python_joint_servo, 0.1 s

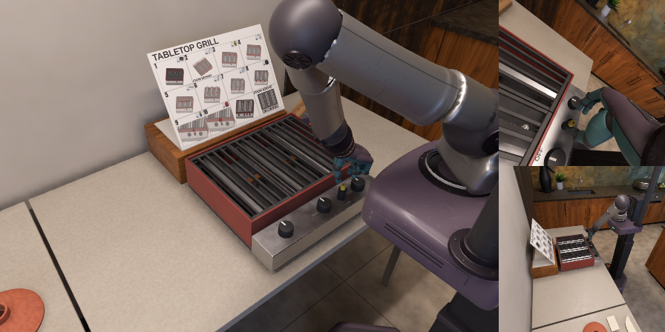R joints -55 63 -42 131 18 16 104, 328 -50 156, 2 0 -100, -9 -100 0, 35, tips 15 22 124, 24 72 125, 7 72 125, -10 40 66, -21 39 59. Torso joints 868. Base. Camera -126 641 833, 61 -48 -64, -62 -79 1
arm.servo_j([-0.965, 1.094, -0.726, 2.282, 0.306, 0.275, 1.816])
arm.gripper.move(0.035)
arm.move_thumb(0.015, 0.022, 0.124)
arm.move_index(0.024, 0.072, 0.125)
arm.move_middle(0.007, 0.072, 0.125)
arm.move_ring(-0.010, 0.040, 0.066)
arm.move_little(-0.021, 0.039, 0.059)
torso.move(0.868)
base.move(0.000, 0.000, 0.000)

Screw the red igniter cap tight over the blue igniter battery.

arm.servo_j([-0.958, 1.088, -0.733, 2.286, 0.292, 0.260, 1.798])
arm.gripper.move(0.036)
arm.move_thumb(0.015, 0.020, 0.124)
arm.move_index(0.024, 0.073, 0.125)
arm.move_middle(0.007, 0.073, 0.125)
